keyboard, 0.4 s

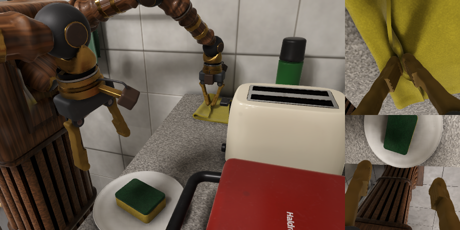R -139 255 394, 6 99 16, -60 16 -79, 85. L 129 401 890, -1 100 0, 92 1 -40, 2. Camera 430, -2 45 89, 100 5 0

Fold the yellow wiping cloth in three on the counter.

L> x2
